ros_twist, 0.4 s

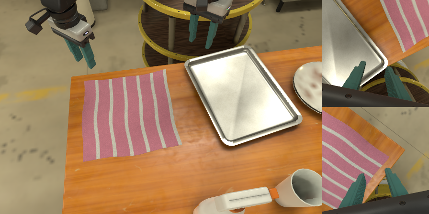R 441 -474 138, 0 0 -100, -67 -75 0, 43. L 458 -120 179, 0 1 -100, -67 -75 -1, 43. Camera 945 -308 654, -50 6 -86, 15 99 -1

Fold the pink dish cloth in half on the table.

right_twist: {linear: {x: -0.019, y: -0.036, z: -0.047}, angular: {x: -0.01, y: -0.01, z: -0.71}}
right_gripper: {position: 0.025}
left_twist: {linear: {x: -0.049, y: -0.110, z: -0.078}, angular: {x: -0.01, y: 0.02, z: -0.71}}
left_gripper: {position: 0.025}
